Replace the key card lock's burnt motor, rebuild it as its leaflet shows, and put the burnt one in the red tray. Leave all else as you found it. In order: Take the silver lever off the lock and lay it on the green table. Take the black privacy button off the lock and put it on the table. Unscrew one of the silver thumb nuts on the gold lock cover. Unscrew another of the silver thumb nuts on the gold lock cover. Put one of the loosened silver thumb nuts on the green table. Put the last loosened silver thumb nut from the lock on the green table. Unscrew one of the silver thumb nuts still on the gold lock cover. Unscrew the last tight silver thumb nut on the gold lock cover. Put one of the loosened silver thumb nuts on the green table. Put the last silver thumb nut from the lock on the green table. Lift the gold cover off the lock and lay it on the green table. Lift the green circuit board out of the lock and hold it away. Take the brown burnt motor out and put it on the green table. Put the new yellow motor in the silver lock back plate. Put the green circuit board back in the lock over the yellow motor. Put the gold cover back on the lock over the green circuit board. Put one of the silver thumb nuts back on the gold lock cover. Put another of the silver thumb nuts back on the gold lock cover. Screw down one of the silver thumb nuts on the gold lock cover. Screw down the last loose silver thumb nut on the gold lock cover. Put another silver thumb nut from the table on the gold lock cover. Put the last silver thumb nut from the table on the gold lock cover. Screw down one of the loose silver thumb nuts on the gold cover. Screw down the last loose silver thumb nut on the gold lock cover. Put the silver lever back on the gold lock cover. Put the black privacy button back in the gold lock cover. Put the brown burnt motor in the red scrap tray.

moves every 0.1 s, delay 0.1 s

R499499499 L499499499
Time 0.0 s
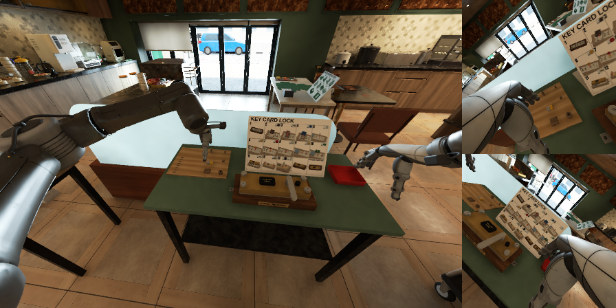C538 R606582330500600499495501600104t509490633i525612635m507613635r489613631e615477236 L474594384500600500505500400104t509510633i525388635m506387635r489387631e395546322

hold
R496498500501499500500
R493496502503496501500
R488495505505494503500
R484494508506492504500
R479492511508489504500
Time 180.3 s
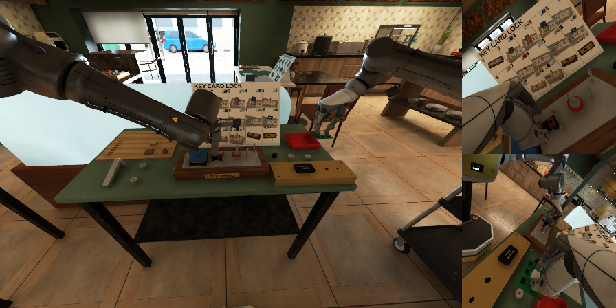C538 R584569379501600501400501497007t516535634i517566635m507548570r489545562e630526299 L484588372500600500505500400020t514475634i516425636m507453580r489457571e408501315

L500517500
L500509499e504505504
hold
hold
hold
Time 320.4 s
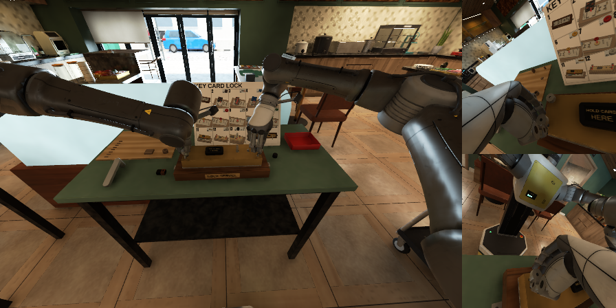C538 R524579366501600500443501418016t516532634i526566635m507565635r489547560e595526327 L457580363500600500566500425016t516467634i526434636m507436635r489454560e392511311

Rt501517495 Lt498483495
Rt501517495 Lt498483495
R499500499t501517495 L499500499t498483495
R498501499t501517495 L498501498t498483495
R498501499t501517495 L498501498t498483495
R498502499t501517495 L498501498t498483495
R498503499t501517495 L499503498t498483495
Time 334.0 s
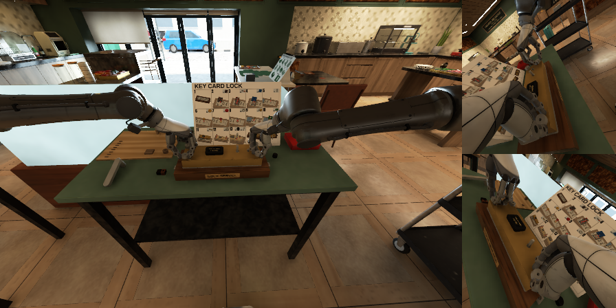C538 R524584366500600499451501587017t516534633i525566635m506567636r489547560e619519308 L456585363500600500404500473015t516466634i527434636m506435635r489454560e369523297

R502499500500537499500t499513496 L500499500499537500500t500484495
R502498500500537499500t499513496 L500499500500537500500t500484495e522513525
R502498499500537499500t499513496i499493498 L500499500500537500500t499484495
R502499499500537499500t499514496 L500499500499537501500t499485495
R502499499500537499500t499513496 L500499500499537501500t499485495
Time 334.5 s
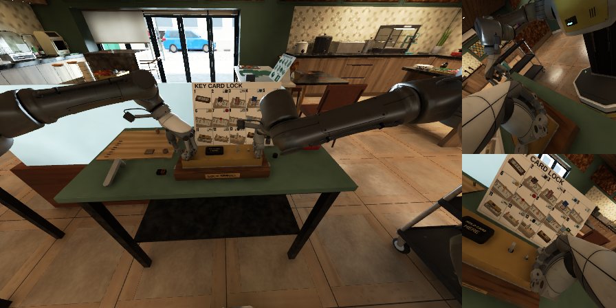C538 R525584366498600499517501599017t516533634i526565635m507567635r489547560e608517317 L456585363501600500409500540015t516466634i526434636m506434636r489454560e378531308

R502499499500536498500t499514496i499494498e464491517 L501499499500536501500t499485495e532507524
R502499498500528498500t499514496 L501499499500528501500t499485495
R502498498500514498500t499514496 L501498499499514501500t499485495
R502498498500504499500t499514496 Lt499485495
Rt499515495 L500498499500501501500t499484495
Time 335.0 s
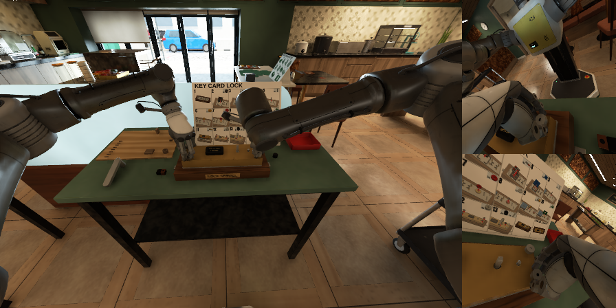C538 R525584366499600500559500581017t516532634i526564635m507566635r489547560e595514323 L457585363501600499436501577015t516466634i526434636m506434636r489454560e390535317

Rt499515496 Lt498484495
Rt499515496 Lt498484495
R501499499500500500500t499515496 Lt498485495
Rt499515495 Lt498485495
Rt499515495i499495498 Lt498484495
Rt499515495 Lt498484495
R501499499t499515496 Lt498484495
Rt499515496i499496499 Lt498484495
Rt499515496 Lt498484495
Rt499515496 Lt497484495
Rt499511497i499497499m500493497 Lt498489497i498509498m501506498
R501499498500498500500t500503499i500499499m500498499 L500499499500498500500t499497499i499503499m500502499
R501498497500496500500t500499500i500501500m500501500 L500499499500496500500t500501500i500499500m499500500
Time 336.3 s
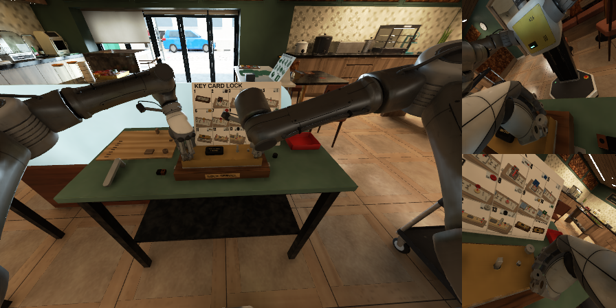C538 R525584366499600500560500580017t516532634i526564635m507566635r489547560e594514324 L456585363500600499436501577016t516466634i526434636m506434636r489454560e390535318

R501498498500493500500 L499498499501494500500m500499500
R501497498500490499500t500499500i500501500 L500497498501491500500t500501500i500499500m500499500
R501496499500486500500t500499500m500501500 L500497498500486500500
R500497499500479500500t500497500i500503500m500503500 L500497499500480500500t500503499i500497499m500497499
R500498499500468500500t499494500i500508500m500507500r500498504 L500497500500468500500t499507500i499491499m500492499r500501504e479492483
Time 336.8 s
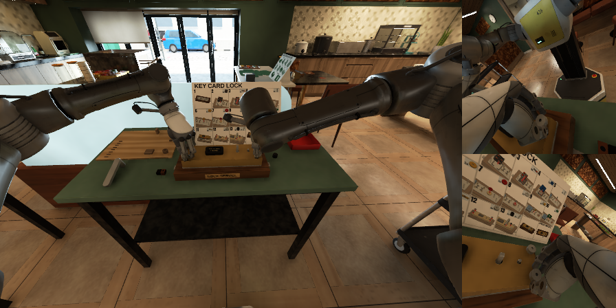C538 R525584366500600500547500588021t515530634i527567635m507568635r489547560e598514322 L456585363500600500425500567020t515469634i527432636m506432636r489454560e386534315

R501499499500458500500t499496500i499507500r500499505 L500498499500458500500i499490498m501492499r500503507
R501499498500454501500t500499500r500499506e538509477 L500498498501454500500t499503501i499495500m501496500r501503507
R501499498500453501500r500499506 L500499498501453499500i500500501r500501506
R501499499500453501500i500501500 L499499499501453499500t500499500i500502501r500500504e480478472
R501499500500453501500r500498504 L499500499501454499500r500500503
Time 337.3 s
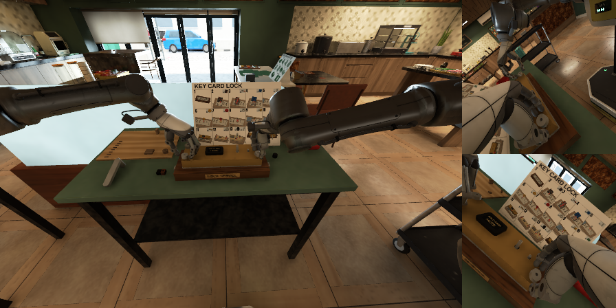C538 R525583366501600499475501597033t515526634i526574635m507575635r489545567e615518312 L456584363499600499400499499035t514475635i526423636m507424635r489457568e373527302

R501499500500454501500r500499502 L500499498501455499500
R501499500500455501500 L501499497501456499500
R500498501500456501500 L501499498501456500500
R499497501500457501500e495517512 L501499499502457500500
R499498500499456501500 L501499499502456500500
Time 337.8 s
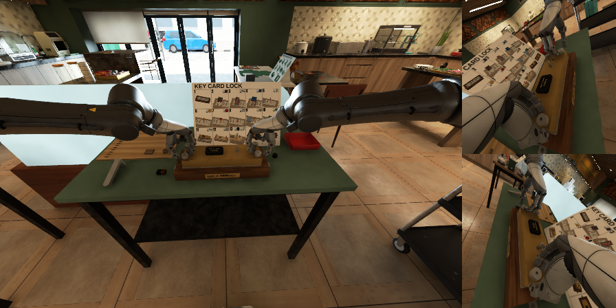C538 R525584367502600500411502546033t515526634i526575635m507575635r489543571e620518308 L456584363499600498434498425033t515474634i526425636m507425635r489457571e368518294

R500499499498454501500 L502500499501454500500
R499499498499453501500 L501499500501453500500
R498499498499453500500e469520529 L501499500501453501500e532492529
R499499498499453500500 L501499499500453501500
R499499499499453500500 L501498499500454502500
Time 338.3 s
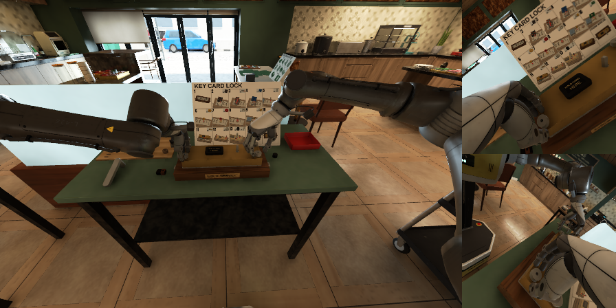C538 R525583366501600501407501464033t515526634i526575635m507575635r489543571e611530319 L456584363501600499513499401033t515474634i526425636m507425635r489457571e377518303

R499501499499462499500e464510522 L500500499500463502500
R498502498499473499500 L500502499500474502500
R498501498500485499500 L500501498500485502500
hold
R500499499500499499500
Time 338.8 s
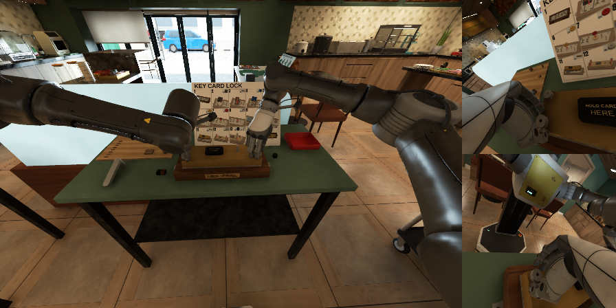C538 R524584366500600501443500418033t515526634i526575635m507575635r489543571e597535328 L456585363500600500566500425033t515474634i526425636m507425635r489457571e391516312

L500500499
hold
hold
Rt500502500i500498500m500497500 Lt500497500i500504500m500502500
Rt501504500i500496500m500495500 Lt501495500i500507500m500505500
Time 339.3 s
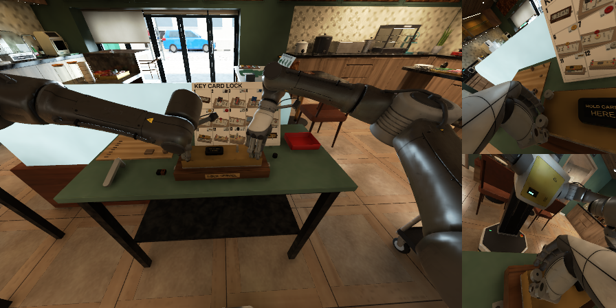C538 R524584366501600500444501417033t515526634i526575635m507575635r489543571e597535328 L456585363500600500566500425033t515474634i526425636m507425635r489457571e391516313

R500500499500501500500i500496500m500495500 L500498499t501495500i500507499
Rt501504500i500496500m500495500 L500498499500501500500t501495500i500507499m500505500
R500499499500501500500i500496500m500495500 L500499499t500499500i500506500m500505500
R500499499500502500500t500503500i500496500m500495500 L500500499500502500500t500501500i500499500m500505500
R500499499500503500500t500499500i500496500m500500499 L500500499500503500500m500505500
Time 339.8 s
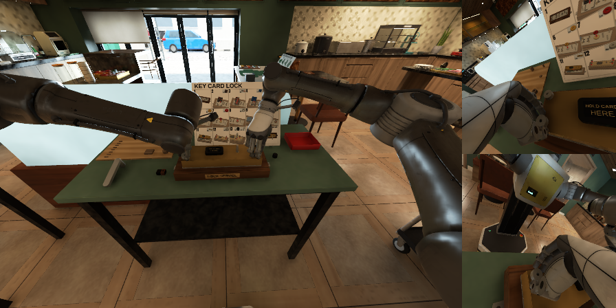C538 R524584366501600500443500418022t515531634i526569635m507568636r489543571e597535328 L456585363499600500566500424021t515469635i526433636m507432635r489457571e391516313

R500499498500505500500i500496500m500501499 L500499499500505499500m500505500
R500499499500510500500i500495500 L500499499500510499500t501494499i500504500m500501499e493500495
R500499499500515500500t500504499i499499499m499497499 L501499499500515500500t501490498i499507499m500503498r500499498
R501499499501524500500t501509499i499498499m499494499r500500498e518493489 L501499499500524500500t501491498m500502498r500500497
R501499500501532501500t501508499r500500497 L500500499501532500500t500492498m500504498r500500497
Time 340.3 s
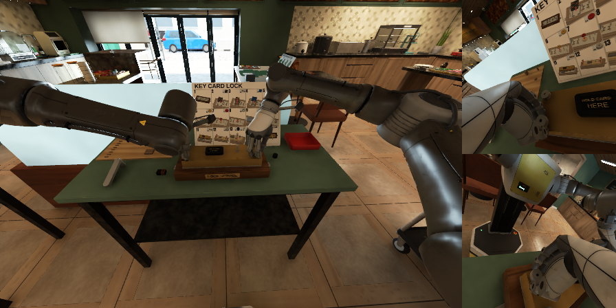C538 R524584366501600500431501428020t515531634i526565636m507568635r489543571e600534326 L456585363500600499553500415018t515468634i526434636m507434635r489456570e388516311

R500498499500536501500t500508498i499496498m500495498r500500497 L500499498501536499500t501490497m500505498r500500497
R500499499500537501500t500509497i499494498m500494497r500500497 L501499499500536499500t501488497i499506498r500500497e473507479
R500499499501536501500t500510497m500493497r500500497 L500499499500536499500t501487496i499507497m500506497r500500497
R501498499501536501500t500512496i499494498r500500497e520483480 L500499499500537499500t501486496i499508497m500507497r500499497
R501499500500537501500t500514496i498493498m500493497r500501497 L500499499500537499500t501484495i498509497m499508496r500499497
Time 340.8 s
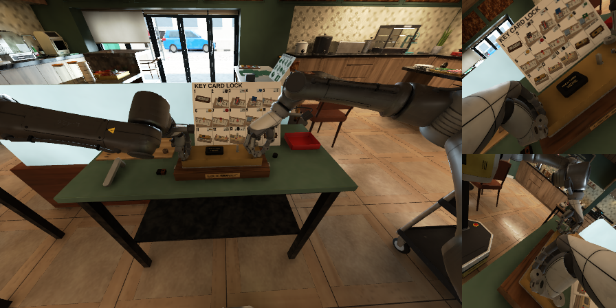C538 R524584366501600500401501483017t516533634i526565635m507567635r489544566e614528316 L456585363499600500492500400017t516467634i526434635m507434635r489456565e374519300

R501499500501537500500t500514496m500492497r500501497 L500499499500536499500t501484496m499508497r500499497
R501498499501537500500t500514496i498492498r500501497 L500499499500536499500t501485496
R501499499501536501500t500513496 L499499499499536499500t500485495r500499498
R501499499501536501500t500513496r500501498 L499499499499536499500t500485495
R501499499501536500500t500513496 L500499500500536500500t500486496r500499499
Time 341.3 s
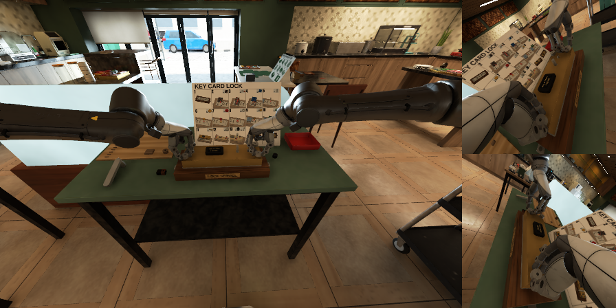C538 R525585366501600499413501549016t516534633i526566635m507567635r489545562e620520308 L456585363499600500431499428016t516466634i525434635m506435635r489455561e368519294

R500499500501537500500t500513496i498491497r500502499 L500499500500536500500t500486496
R500499500501537500500t500513496e490501510 L499499499499536500500t500486496
R501499500501537500500t500513496 L499499499499536500500t500485496
R500499500500536499500t500513496i498492497 L500499499499537500500t499486496e516519524
R500499500500536499500t500513496 L500499499499537500500t499486496i498511497
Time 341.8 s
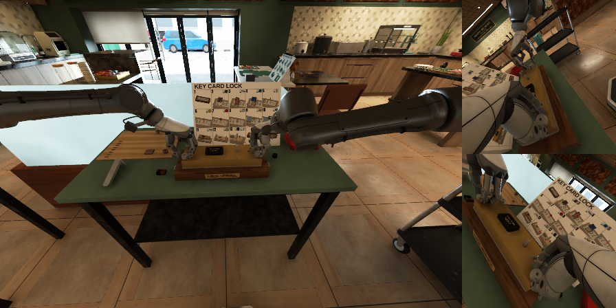C538 R525585366499600499464500593016t516534633i526566635m507567635r489547560e617520311 L456585363500600501401500487016t516466634i526433635m506435635r489454560e371524300

R501499499500537499500t500514496 L500499499498537500500t499486496
R501499499500537500500t500515496e469492519 L500499499498537501500t499486496e529512528
R501499499500536499500t499514496 L500499499499536501500t499487496
R501499499500536499500t500515496 L500499499499536501500t499487496
R500499499500534499500t499515496 L500499499499534501500t498487496i498511496
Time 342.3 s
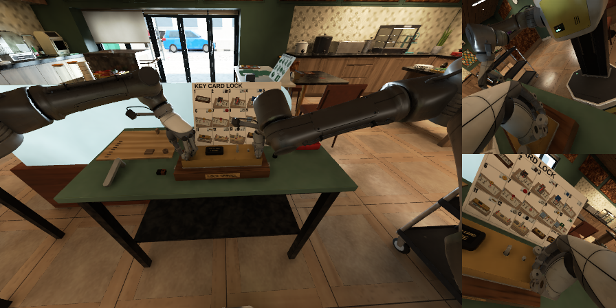C538 R525584366499600500530501595016t516533634i526565635m507566635r489547560e603517320 L456585363501600501415501552016t516466634i526433636m506435635r489454560e382531312

R500498499500521499500t499515496 L500499499499522501500t498487496m501508497e522503515
Rt499515495 Lt498487496
Rt499515495i499493498 L500499498500502502500t498487496
Rt499513496i499494498m500494498 Lt498487496
Rt499511497i499495498m500495498 Lt498490497i499508498m500506498
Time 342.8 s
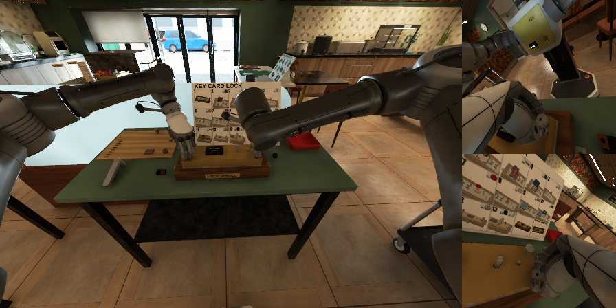C538 R525584366499600500559501581016t516533634i526565635m507566635r489547560e594515324 L457585363501600500436501577016t516466634i526433636m507434635r489454560e390533317

R501499499500499500500t500504499i499498499m500498499 L499499499500498501500t499496499i500503499m500502499
R500499499500497500500t500499500i499500500m500500499 L499499499500496501500t500501500i500499500m500499500
R500498499500494500500i500501500m500501500 L499499498499494501500
R501497499500491500500t500499500i500501500m500501500e507499496 L500498498499491500500t500501500i499500500
R500497499500486500500i500501500m500501500 L500497498500486500500t500501500i499499500m500500499
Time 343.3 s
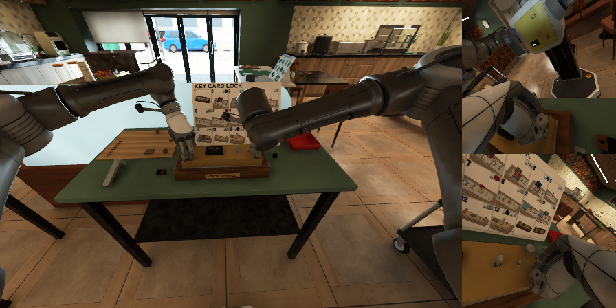C538 R525584366500600500555501583019t515531634i526567635m507567635r489547560e595516324 L456585363500600500433500574019t516467634i526432636m507432636r489454560e389533317

R500496498500481500500t500498500i500503500m500503500 L500496498500481500500t500503500i499497500m500497500
R501498498500470501500t499494500i500507500m500508500r500498503 L500497498500470500500t499506500i499493499m500492500r500501503e480493484
R501499499500459501500t499495500m500508500r500497507 L500499499500459500500m500492500r500502506
R501499499500454501500t500498500m500504500r500497507e538510478 L500499498500454500500i500497500m500496500r500503507
R501499499501453501500i500502500r500499506 L500499498500453500500r500501506
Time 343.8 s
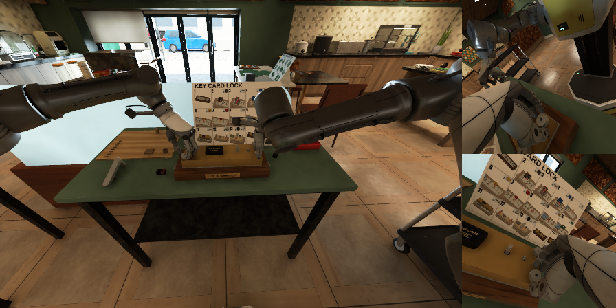C538 R525583366500600499511501599032t514526634i526573635m507575635r489545563e607517317 L456584364499600500406499535032t515473634i525425635m507425635r489455563e379529309

R501500499500453501500r500500504 L500499498500453500500r500500505e481477472
R501500499500454501500r500500503 L500499499501453499500r500500503
R501499500500455502500e512496487 L500498499501455499500r500500502
R500498500500457502500 L500498497501457499500
R500498501500458501500 L500499497501458500500
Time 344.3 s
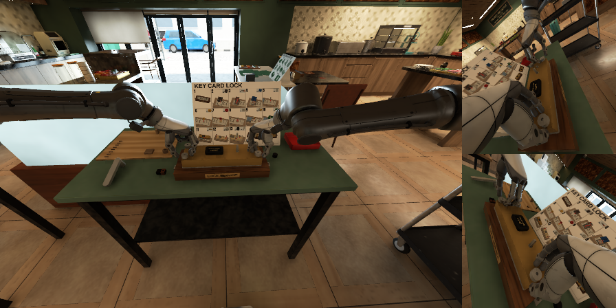C538 R525584366502600499432502573033t515526634i526575635m507575635r489544571e620519307 L456584364499600499412499452033t515474634i525425636m507425635r489457571e370517295

R499499501500458501500e495517512 L501500498501458499500
R499499500499457501500 L501501499501456499500
R500499499498455500500 L501500499501454500500
R499498498499453500500 L501499499501453501500
R499498498499453500500 L501499499501453501500e529493527
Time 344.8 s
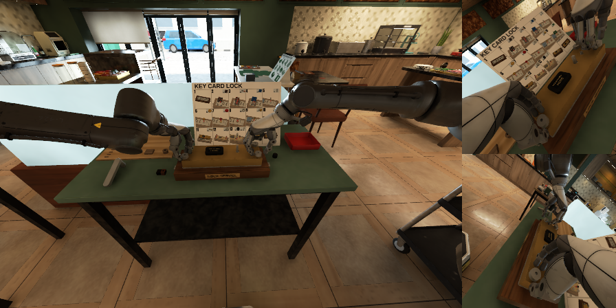C538 R525584367501600501400501502033t515526634i526575635m507575635r489544571e617526313 L456584363501600499474499403033t515474634i525425636m507425635r489456571e371516296

R499499498499453500500 L501499499501453501500
R499499498498453500500e459515529 L500499499500453501500
R499500498498460499500 L500500499500459502500
R499501498499471499500 L501501499500470502500
R500502498500483499500 L501501498500482502500e520496512
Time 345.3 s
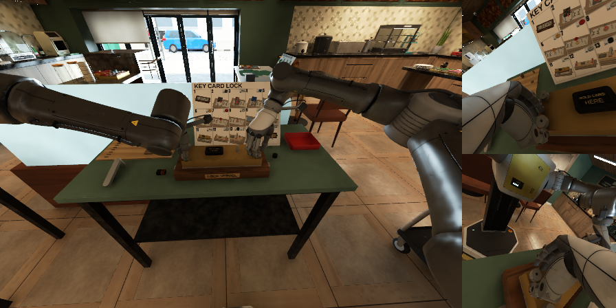C538 R524584366499600501432500427033t515526634i526575635m507575635r489544571e601534326 L456585363501600500554499416033t515474634i525425636m507425635r489456571e388512309

R500500498500493499500 L500500498
hold
R499499499
hold
hold
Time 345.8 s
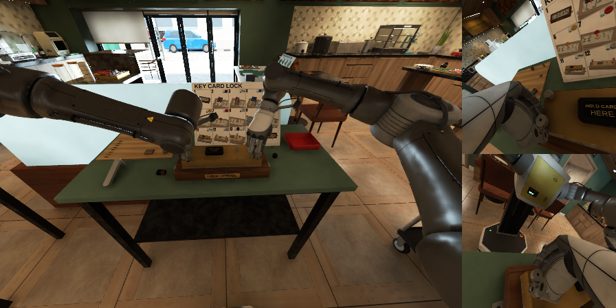C538 R524584366500600501444501417033t515526634i526575635m507575635r489544571e597536328 L456585363500600500566500425033t515474634i525425636m507425635r489456571e393511312

Rt500502500i500499500m500499500 Lt500498500i500503500m500502500
Rt501504500i500496500m500496500 Lt501496500i500506500m500505500
Rt501504500m500496500 Lt501496500i500506500m500505500
R500499499500501500500t501504500i500496500m500496500 L500499500500501500500t501496501i500506500m500505500
R500499499500502500500t501503500i500496500m500496500 L500499500500502500500t501497501i500506500m500505500
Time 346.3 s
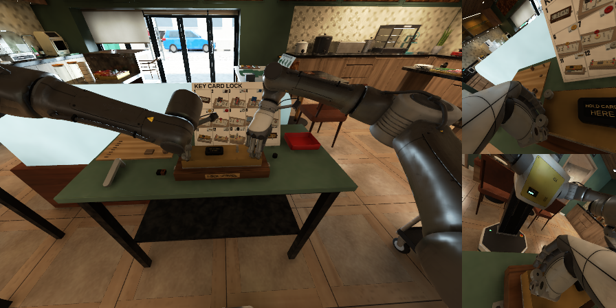C538 R524584366500600500443501418025t515530634i526571635m507571635r489544571e597536328 L456585363500600500566500425024t515470634i525431636m507430636r489456571e393511312

R500499499500502500500t500503500i500496500m500496500 L500499499500502500500t501496500i500506500m500505500
R500499499500503500500t500503500i500496500m500498500 L500499498500503500500t500500499m500506500
R500499500500505500500t500501500i500496500m500501500 L499499499500505500500t501494499i500504499m500502499
R500499499500509500500t500502500i499499500m500498500 L500499499501509500500t501488497i499506497m500504497r500500498
R500499499500515500500t500508498i498497499m500494498r500500498e509496495 L500499498501515500500t502481495i498509497m500506497r500500497
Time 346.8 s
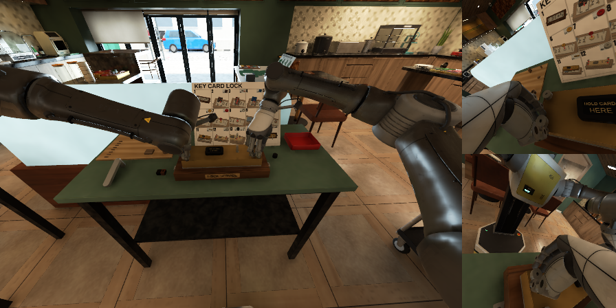C538 R524584366500600500438500422020t516533634i527567636m507570636r489544571e598535328 L456585363499600500561500420019t515469635i526435636m507434636r489456571e392511311

R500500499500524500500t501509497i499496498r500500497 L500499499500525499500t502480494i498509497m500508497r500500497
R500499499500532500500t501510497i499495498r500500497 L499499499500532499500t502481495i498510497r500500497
R500499499501536500500t500511497i499494498m500494498r500500497e527491482 L499499499500536500500t502482494m499508496r500500497e471508480
R500499499501537501500t501512496r500500497 L500499499500537500500t502482494r500500497
R500499499501537501500t501514496i498493498m499493497r500500497 L499499500500536499500t502482494r500499497
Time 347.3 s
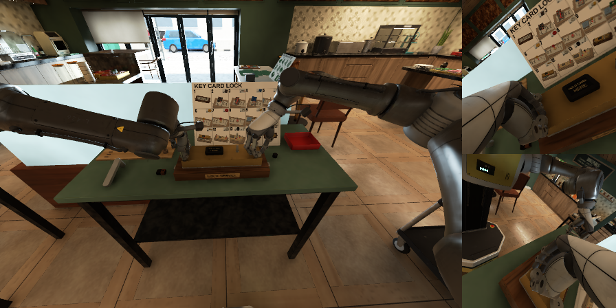C538 R524584366502600500407501464017t516534634i526567635m507568635r489544567e609532321 L456585363499600500512500401016t516467634i526435636m506434635r489456566e380514304

R500499499500537501500t501515496i498492498r500501497e519485481 L499499500500536499500t501483495r500499497
R500499500500536501500t501514496r500501497 L499499500500537499500t501482495r500499497e483502482
R500499500501536500500t501514496r500501497 L499499500500537499500t501482495r500499497
R500499500501537500500t500514496 L499499500500536499500t501482495
R500499500501537500500t500514496r500501498 L498499500500536499500t501483495i498511496r500499499
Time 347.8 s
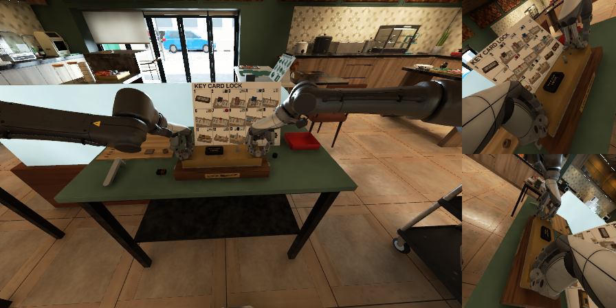C538 R524584367502600499405502531016t516535634i526567635m506567635r489545562e619523311 L456585363499600500447499415016t516467634i526435636m506434635r489455561e370516295

R501499499501536500500t500515495 L498499500500536499500t501483495
R500499499501536501500t500515495r499502499 L499499500500536500500t501483495
R500499500501536501500t500514495 L499499500500536500500t501484495
R500499500501536500500t500514496 L500499500499537500500t501484495
R500499500501537500500t500514496 L500499500499537499500t500484495m501507497
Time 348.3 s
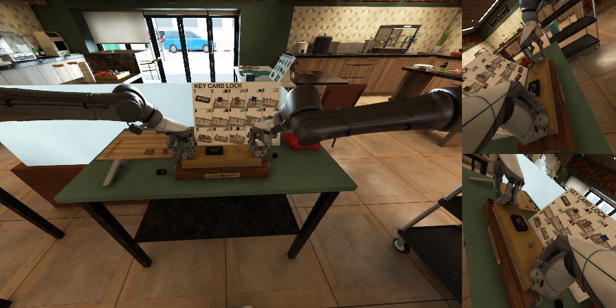C538 R524584366500600499445501583016t516535634i526567635m506567635r488547560e620520308 L456585363499600501406500467016t516466634i526434636m506434635r489454561e370517296

R500499501500537500500t499514495e479497517 L500498500499537499500t500484495e515520524
R500499500500537500500t500515495m500495498 L500498500499537500500t500484495
R500499500500537499500t500515495 L500499499499537500500t500484495i497513496m500508497
R500499500500536499500t499516495e467492520 L500499499499537500500t500484495e526514527
R500499500500536499500t499516495 L500498499500537501500t500484495
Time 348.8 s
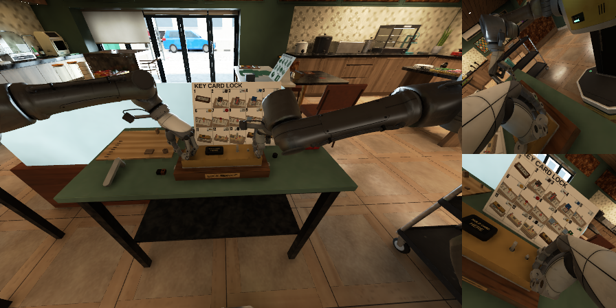C538 R525584366499600500510500599016t516533634i526566635m506566634r488547560e610519316 L456585363501600500406501534016t516466634i526434636m507434635r489454561e378527307

R501499499500537499500t499516495i499494498 L501498499500537501500t500484495
R501499499499534499500t499516495 L500499499499534501500t500484495e530507522
R501499499499521499500t499516495 L500499499499521501500t500484495
R501499499500508499500t499516495 Lt500484495
Rt499516495 Lt500484495
